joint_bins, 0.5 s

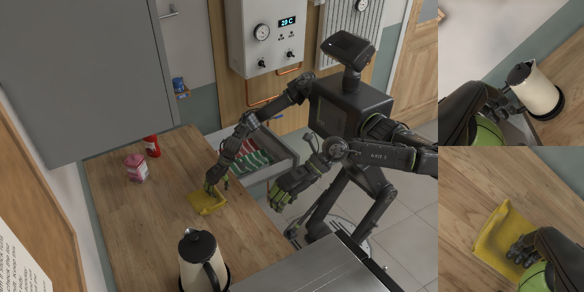R joints 53 23 -51 89 31 -85 44, 574 -104 931, -8 0 -100, 100 5 -8, 46, tips 15 16 125, 21 78 126, 4 78 125, -12 78 122, -27 80 109. L joints 144 62 -127 109 84 -53 42, 529 288 1216, 24 -3 -97, -96 12 -24, 42, tips 15 -19 124, 21 -75 125, 4 -75 125, -12 -76 122, -27 -78 109. Torso joints 464. Base. Camera 939 859 2002, -29 -73 -62, -89 44 -9

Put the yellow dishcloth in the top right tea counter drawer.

126 129 129 128 130 131 126 124 128 128 128 128 128 127 128 128 128 128 128 128 128 128 128 128 128 128 128 128 128 128 111 128 128 128 128 128 128 128 128 128 128 128 128 128 128 128 128 128 128 128
